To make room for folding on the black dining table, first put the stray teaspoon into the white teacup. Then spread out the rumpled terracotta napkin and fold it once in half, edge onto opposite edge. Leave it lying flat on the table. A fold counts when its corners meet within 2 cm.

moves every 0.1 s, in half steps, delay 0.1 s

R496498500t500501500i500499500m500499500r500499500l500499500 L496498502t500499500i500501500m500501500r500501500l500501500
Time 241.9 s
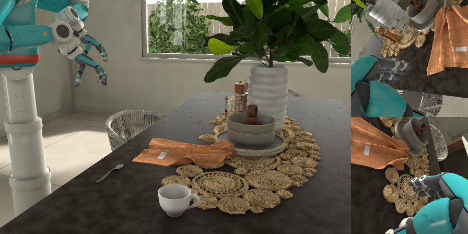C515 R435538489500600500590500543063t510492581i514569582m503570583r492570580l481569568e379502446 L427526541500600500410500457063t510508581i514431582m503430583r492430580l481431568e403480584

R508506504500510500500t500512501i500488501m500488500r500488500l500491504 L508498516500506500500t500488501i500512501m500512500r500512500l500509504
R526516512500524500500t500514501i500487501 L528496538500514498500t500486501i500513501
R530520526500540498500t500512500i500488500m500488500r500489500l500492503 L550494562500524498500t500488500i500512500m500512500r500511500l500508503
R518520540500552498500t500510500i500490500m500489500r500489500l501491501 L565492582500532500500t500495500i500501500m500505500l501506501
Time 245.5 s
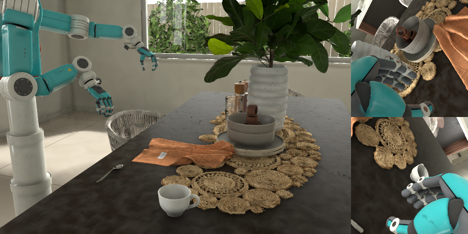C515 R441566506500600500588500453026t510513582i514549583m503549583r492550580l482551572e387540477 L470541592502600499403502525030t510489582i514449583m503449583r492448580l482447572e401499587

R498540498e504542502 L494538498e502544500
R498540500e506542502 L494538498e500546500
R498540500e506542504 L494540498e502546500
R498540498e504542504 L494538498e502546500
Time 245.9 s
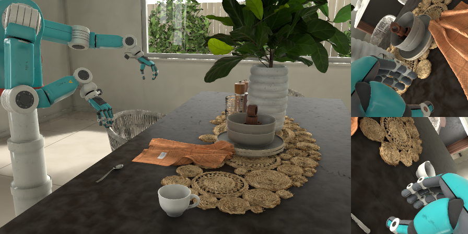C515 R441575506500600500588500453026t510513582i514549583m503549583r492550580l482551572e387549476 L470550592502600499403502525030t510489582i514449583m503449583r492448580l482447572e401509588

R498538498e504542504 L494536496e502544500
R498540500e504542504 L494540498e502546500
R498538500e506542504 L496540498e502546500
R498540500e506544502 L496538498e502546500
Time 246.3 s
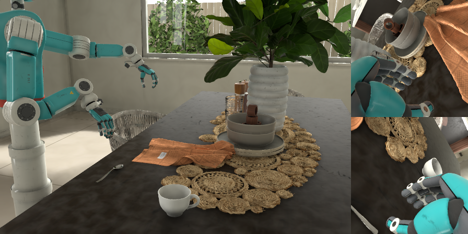C515 R441584506500600500588500453026t510513582i514549583m503549583r492550580l482551572e387558477 L470559592502600499403502525030t510489582i514449583m503449583r492448580l482447572e400519589

R498542498e504544502 L496538498e502546500
R498544498e504544502 L494542496e502550500
R496542500e504544504 L494542498e502548500
R498540500e504544504 L496540498e502548500
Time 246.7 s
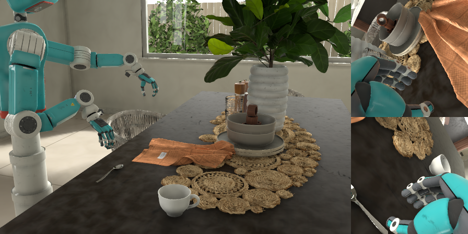C515 R441594506500600500588500453026t510513582i514549583m503549583r492550580l482551572e387567476 L470568592502600499403502525030t510489582i514449583m503449583r492448580l482447572e400530590

R498542498e504544504 L496540498e502548500
R498542498e504544502 L496540498e502550500
R498542500e506544502 L496540498e502550500
R498538500e506544504 L496538498e502550500
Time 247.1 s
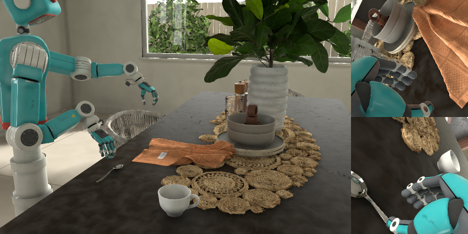C515 R441603506500600500588500453026t510513582i514549583m503549583r492550580l482551572e387576476 L470577592502600499403502525030t510489582i514449583m503449583r492448580l482447572e400541590

R498530500e506544504 L496530498e502548502
R498522498e506534504 L496520498e502536500
R498512498e506518502 L496510498e502520496
Le502508492
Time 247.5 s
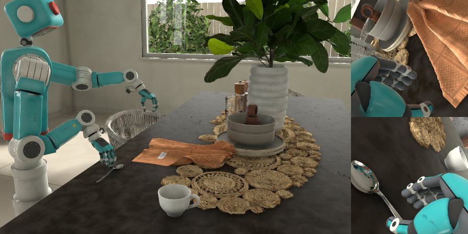C515 R441610506500600500588500453026t510513582i514549583m503549583r492550580l482551572e388585476 L470584592502600499403502525030t510489582i514449583m503449583r492448580l482447572e400551591

hold
hold
hold
hold
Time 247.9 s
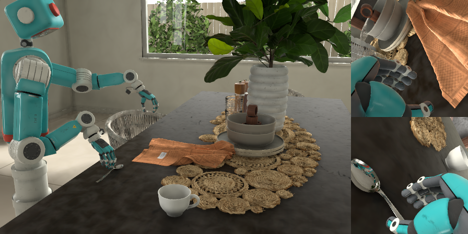C515 R441610506500600500588500453026t510513582i514549583m503549583r492550580l482551572e388585476 L470584591502600499403502525030t510489582i514449583m503449583r492448580l482447572e400552591

R500502498
R502506494500502500500
R504506492
R504506492
R502508494
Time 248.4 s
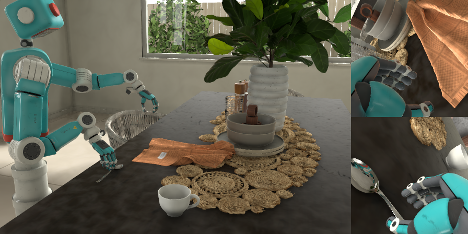C515 R441611505500600500588500453026t510513582i514549583m503549583r492550580l482551572e388585476 L470584591502600499403502525030t510489582i514449583m503449583r492448580l482447572e400552591

R500512498
R498512500
R498510500
R498510500
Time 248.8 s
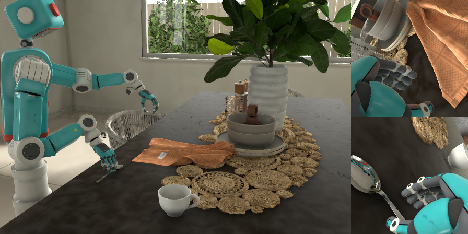C515 R442614505500600500588500453026t510513582i514549583m503549583r492550580l482551572e387585476 L470584591502600499403502525030t510489582i514449583m503449583r492448580l482447572e400552591

R498510498
R498512498
R498512500
R498510500
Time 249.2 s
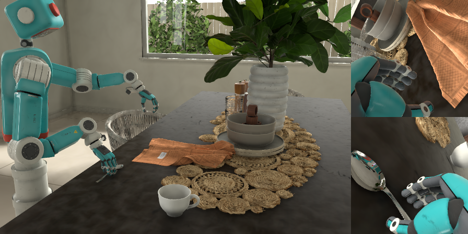C515 R442616505500600500588500452026t510513582i514549583m503549583r492550580l482551572e387585475 L470584591502600499403502525030t510489582i514449583m503449583r492448580l482447572e400552591

R498510500
R498498500
hold
R500500498
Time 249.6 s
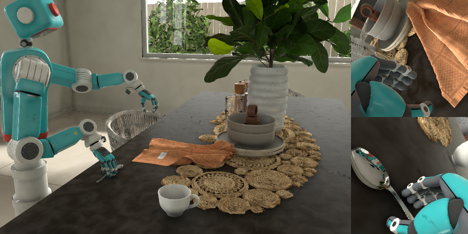C515 R442617505500600500588500452027t510513582i514549583m503550583r492550580l482551572e387585476 L470585592502600499403502525030t510489582i514449583m503449583r492448580l482447572e400552591

hold
hold
hold
Rt500505500i500496500m500496500r500496500l500496500
Rt500506500i500494500m500495500r500495500l500494500
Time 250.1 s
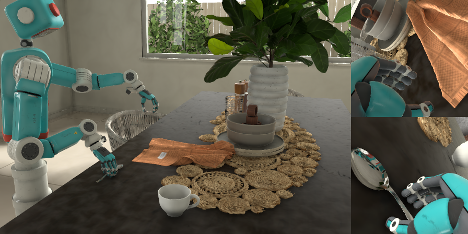C515 R442617505500600500588500453027t510513582i514549583m503549583r492550580l482551572e387585476 L470584591502600499403502525030t510489582i514449583m503449583r492448580l482447572e400552591

Rt500506500i500494500m500495500r500495500l500494500
Rt500506500i500494500m500495500r500494500l500495500
Rt500505500i500494500m500495500r500494500l500495500
Rt500506500i500494500m500495500r500494500l500495500
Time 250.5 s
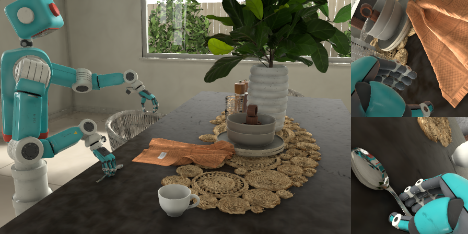C515 R442617505500600500588500453012t510519583i514541583m503542583r492542581l481543572e387585476 L470584592502600499403502525030t510489582i514449583m503449583r492448580l482447572e400552591

Rt500507500i500493500m500495500r500494500l500495500
Rt500507499i500493499m500495500r500494500l500495500
Rt500508499m500495500r500494500l500495500
Rt500505499i500497499m500495499l501495500
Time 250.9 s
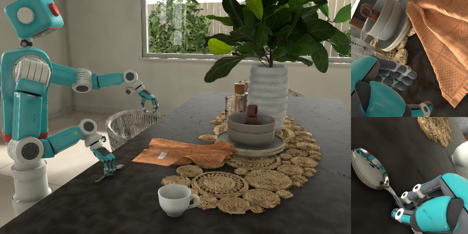C515 R442617505500600500588500453003t510523583i514535583m503537583r492536581l481538572e387585476 L470584592502600499403502525030t510489582i514449583m503449583r492448580l482447572e400552591

Rt500509497i499496498m500499499r500496499l501494500
Rt501515494i499492497m500499498r500498499
Rt502521491i499490496m500498498r500498499
Rt502516493r501497499
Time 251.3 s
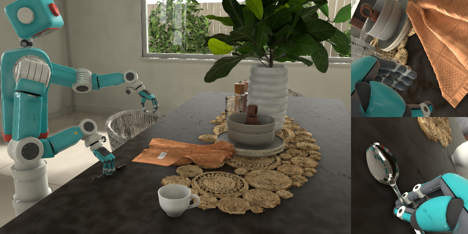C515 R442617505500600500588500453000t510529581i514533583m503534581r491532580l482531572e387585476 L470585591502600499403502525030t510489582i514449583m503449583r492448580l482447572e400552591

R498492498
R498482498t502513494i498490496
R498474500
R498466500
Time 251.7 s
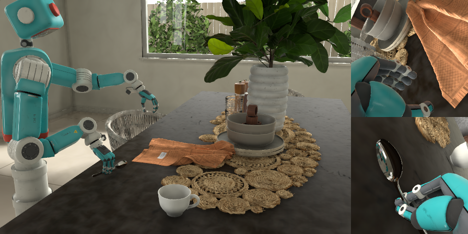C515 R442614505500600500588500453000t510530581i514534583m502534581r492530580l482531572e387585476 L470584591502600499403502525030t510489582i514449583m503449583r492448580l482447572e400552591

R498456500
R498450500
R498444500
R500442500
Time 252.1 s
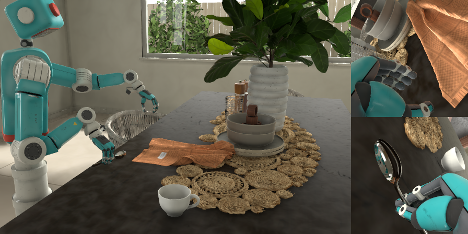C515 R442605505500600500588500453000t509530581i514533583m502534581r492530580l482531572e389585477 L470585591502600499403502525030t510489582i514449583m503449583r492448580l482447572e400552591

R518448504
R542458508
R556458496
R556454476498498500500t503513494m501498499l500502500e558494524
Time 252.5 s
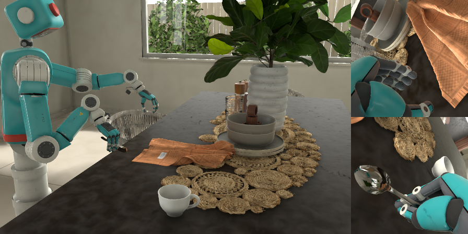C515 R450593505500600500588500453000t508531581i514531582m502534581r492530580l482531572e400586483 L470585592502600499403502525030t510489582i514449583m503449583r492448580l482447572e400552591

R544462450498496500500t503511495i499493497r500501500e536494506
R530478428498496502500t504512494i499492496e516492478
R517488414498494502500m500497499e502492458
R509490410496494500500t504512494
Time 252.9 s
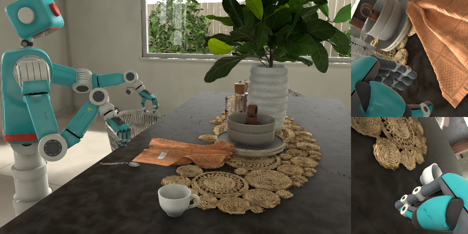C515 R457588494499600499589501455000t508532580i514531582m503535582r492531580l482533572e405585482 L470584592502600499403502525030t510489582i514449583m503449583r492448580l482447572e400552591

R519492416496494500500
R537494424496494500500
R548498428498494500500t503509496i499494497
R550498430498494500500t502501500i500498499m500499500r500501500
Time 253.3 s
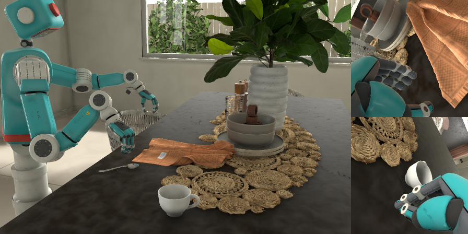C515 R465587474498600496592500460000t508532580i514531582m503535582r492531580l482533572e406582471 L470585591502600499403502525030t510489582i514449583m503449583r492448580l482447572e400552591

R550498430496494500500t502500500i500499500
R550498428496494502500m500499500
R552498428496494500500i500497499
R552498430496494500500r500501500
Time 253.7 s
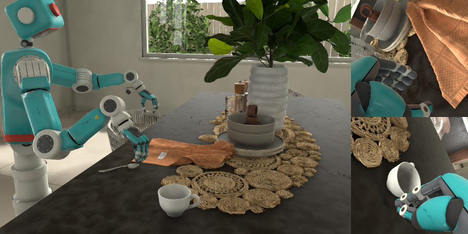C515 R475587461497600495593501464000t508530581i514533583m502535582r492532580l482533572e411578466 L470584591502600500403502525030t510489582i514449583m503449583r492448580l482447572e400552591

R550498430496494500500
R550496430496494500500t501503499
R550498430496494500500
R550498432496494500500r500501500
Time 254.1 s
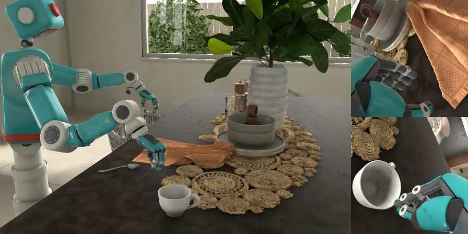C515 R488587443497600492595500469000t508530581i515532583m502535582r492533580l482533572e421568460 L470584591502600500403502525030t510489582i514449583m503449583r492448580l482447572e400552591

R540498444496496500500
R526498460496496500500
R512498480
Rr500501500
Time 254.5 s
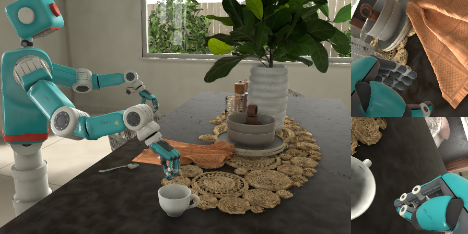C515 R495587434497599490596500471000t508530581i515532583m502535582r492533580l482533572e428560459 L471585591502600500403502525030t510489582i514449583m503449583r492448580l482447572e400552591

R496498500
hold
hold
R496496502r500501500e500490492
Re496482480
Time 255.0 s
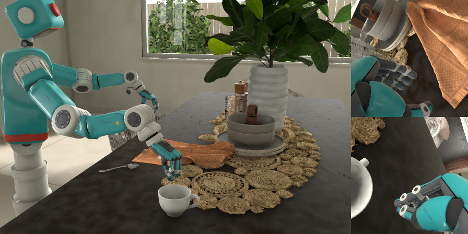C515 R495587434497599490596500472000t508530581i515532583m502535582r492534580l482533572e428558458 L471585591502600500403502525030t510489582i514449583m503449583r492448580l482447572e400552591

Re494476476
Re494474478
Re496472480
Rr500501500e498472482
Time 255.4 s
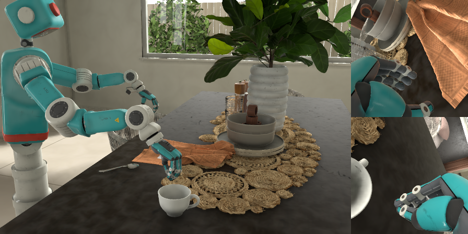C515 R495587434497599490596500472000t508530581i515532583m502535582r492535580l482533572e426554454 L470584591502600500403502525030t510489582i514449583m503449583r492448580l482447572e400552591

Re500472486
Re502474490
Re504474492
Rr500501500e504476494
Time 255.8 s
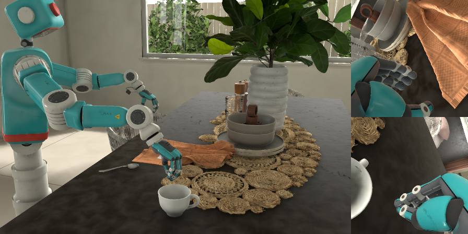C515 R495587434497599490596500471000t508530581i515532583m502535582r492536580l482533572e425548450 L470585591502600500403502525030t510489582i514449583m503449583r492448580l482447572e400552591

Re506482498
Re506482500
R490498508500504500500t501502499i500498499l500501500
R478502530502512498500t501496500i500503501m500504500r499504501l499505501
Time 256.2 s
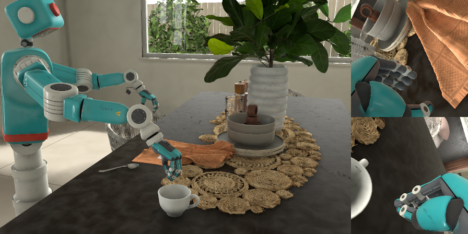C515 R495587434497599490595500470000t508530581i515532583m502535582r492537580l482533572e425542448 L470584591502600500403502525030t510489582i514449583m503449583r492448580l482447572e400552591

R462506556502522498500t501487501i501512501m500509500r500509501l499513501
R449510580502532498500t501483501i500517501m500513500r500512500l500515500
R441512596504538498500t500486501i500515500m500511500r500508500l501510499
R439512600504542496500t501492500i498508499r500505500l501506499
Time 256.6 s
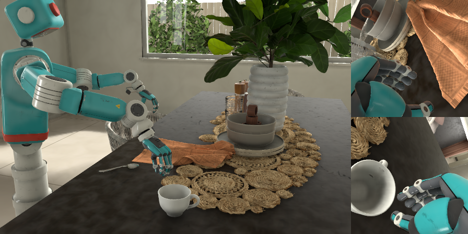C515 R487589447496600492589500454018t509517582i516545584m502545582r492547580l481546573e422537445 L470584591502600500403502525030t510489582i514449583m503449583r492448580l482447572e400552591

R441512600504542496500l500504500
R441512600504542496500l500503500e520546522
R441512600504542496500e526560534
R441510600504542496500e528572548
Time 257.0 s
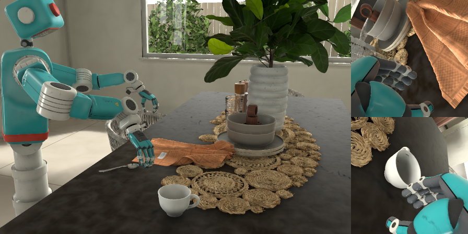C515 R475592468497600495571498429027t510512582i514549583m502549582r492550580l482551572e424542447 L470585591502600500403502525030t510489582i514449583m503449583r492448580l482447572e400552591

R443510594504540498500e528574560
R451508582502534498500e530548558
R456510570502528498500e542506552
R460510566504526498500e552474552
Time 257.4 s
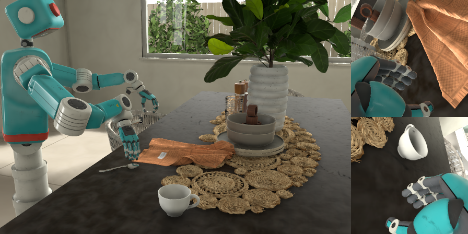C515 R463595490498600498547499412027t510512582i514549583m502549582r492550580l482551572e432554459 L470585591502600500403502525030t510489582i514449583m503449583r492448580l482447572e400552591

R454512574504532500500e556470568
R447520584502534498500e551484588
R449544580500526498500e531514590
R456566570500516498500
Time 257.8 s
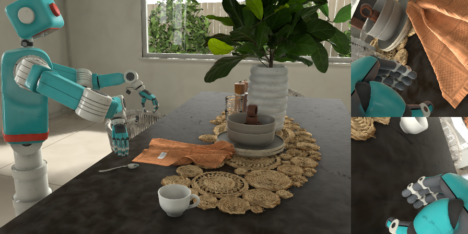C515 R454598504500600500529500404027t510512582i514549583m502549582r492550580l482551572e440550471 L471585591502600500403502525030t510489582i514449583m503449583r492448580l482447572e400552591

R466564550500508500500
R476550532
R488528514
hold
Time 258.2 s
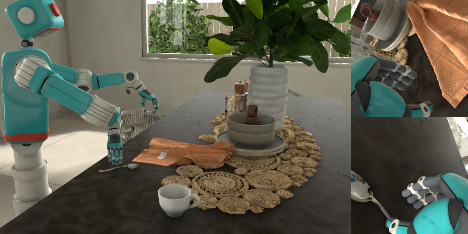C515 R448611514500600499524500403027t510512582i514549583m502549582r492550580l482551572e440559485 L470585592502600499403502525030t510489582i514449583m503449583r492448580l482447572e400552591

R498500500
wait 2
R498504500
R498508500
R498510502
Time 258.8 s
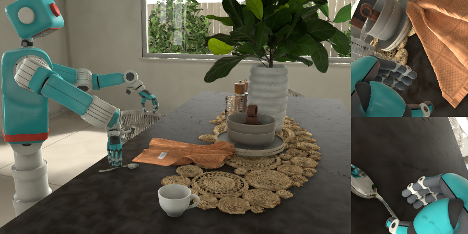C515 R448612515500600500524500403027t510512582i514549583m502549582r492550580l482551572e440559485 L470585592502600499403502525030t510489582i514449583m503449583r492448580l482447572e400552591

R498510500
R498510500
R498510500
R498510498
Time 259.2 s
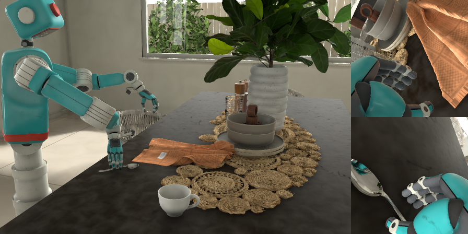C515 R448614515499600500524500403027t510512582i514549583m502549582r492550580l482551572e439560486 L470585591502600499403502525030t510489582i514449583m503449583r492448580l482447572e400552591

R498508498
R498510500
R498510500
R498510500
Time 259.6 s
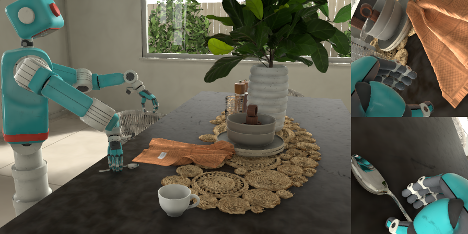C515 R449617515500600500524500403027t510512582i514549583m502549582r492550580l482551572e439561486 L470585591502600499403502525030t510489582i514449583m503449583r492448580l482447572e400552591

R498498500
Rt500500501
hold
hold
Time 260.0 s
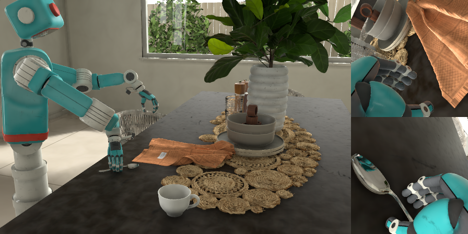C515 R449617515500600500524500403028t510512582i514550583m502549582r492550580l482551572e439562486 L470585592502600499403502525030t510489582i514449583m503449583r492448580l482447572e400552591

hold
Rt499500500
Rt499506499i500495500m500496500r500495500l500496500
hold
Ri500495500m500496500r500495500l500495500
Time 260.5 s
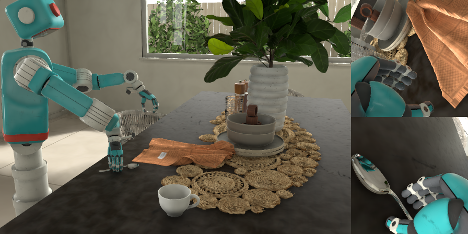C515 R449617515500600500524500403023t510514582i514547583m502548582r492547581l482549572e439561486 L470585592502600499403502525030t510489582i514449583m503449583r492448580l482447572e400552591

Rt500504500i500495500m500496500r500494500l500495500
Ri500495500m500496500r500494500l500495500
Rt500503501i500494500m500496501r500494500l500495500
Rt500503500i500494500m500496500r500494500l500494500
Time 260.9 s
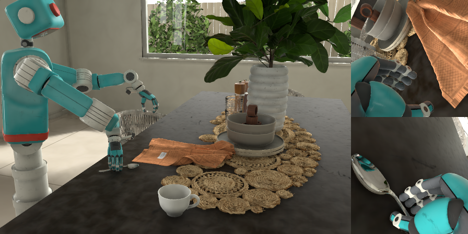C515 R449617515500600500524500403013t510519582i514542583m502543582r492540581l482543572e439561486 L470585591502600499403502525030t510489582i514449583m503449583r492448580l482447572e400552591

Rt500504500i500494500m500495500r500494500l500494500
Rt500506500i500493500m500494500r500494500l500494500
Ri500494499m500495500l500495500
Rt500506500m500495500
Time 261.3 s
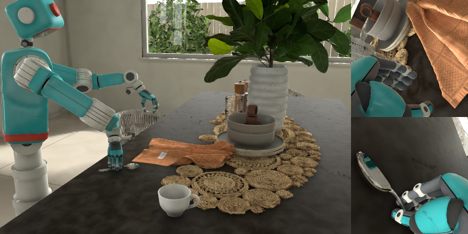C515 R449617515500600500524500403001t510524583i514535583m502536583r492533581l481535572e439561486 L470585591502600499403502525030t510489582i514449583m503449583r492448580l482447572e400552591

R498500498t500505499m500499499r500496499l501496500
Rt501510496i500494498m500499499l501496500
Rt501515493i499491496m500498498
Rt501515492i499490495r500498500
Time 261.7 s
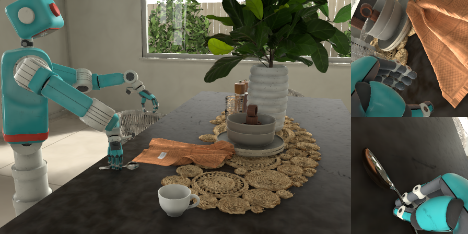C515 R449617515500600500524500403000t510527582i514533583m502534582r492530580l482532573e439561486 L470585592502600499403502525030t510489582i514449583m503449583r492448580l482447572e400552591

Rt501513494i499491496m501497499r501496498
Rt503513494r501498499
Rr501498499
Ri500490496r500499500
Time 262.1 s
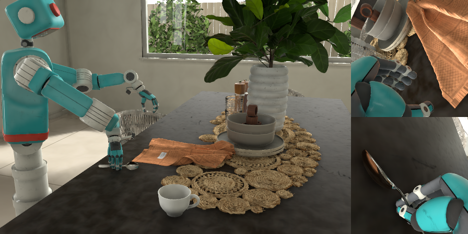C515 R449617515500600500524500403000t509530581i513533583m503533582r492528580l482530572e439562486 L470585592502600499403502525030t510489582i514449583m503449583r492448580l482447572e400552591

R498496498502500498500r500501500
R498488498502498494500r500501500
R500480496504494488500r500499499l501499499
R504474494504492484500t502513494m500497498r500499500
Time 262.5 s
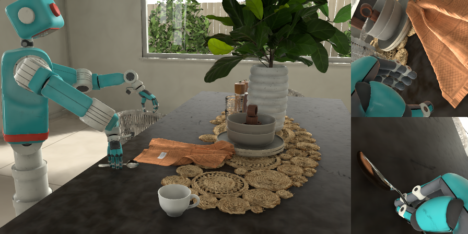C515 R449615515504600502526500403000t510530581i515532583m503533582r492528580l482530572e439561485 L470585592502600499403502525030t510489582i514449583m503449583r492448580l482447572e400552591

R506470494504490482500
R508466492506486480500e500492478
R510462492508484480500r500499500l500501500
R510460492506484484500i498490495m500497499
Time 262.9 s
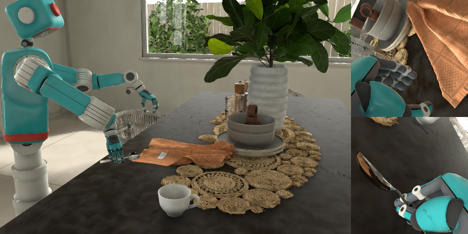C515 R451609513516599506534500406000t510530581i515532583m503532581r492528580l483530572e439559481 L470584592502600499403502525030t510489582i514449583m503449583r492448580l482447572e400552591

R508462494504486488500
R504464494502490494500t503513494
R502470496500492498500
R498484498i500491496
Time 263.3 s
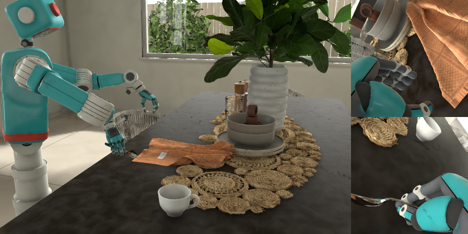C515 R453600512522597511543500410000t509531580i513532582m503533582r492527580l482531572e440555476 L470585591502600499403502525030t510489582i514449583m503449583r492448580l482447572e400552591

Rt504508497i500493497m500498499
Rt504504499i501495498m500499499r500501500
hold
Ri500495498
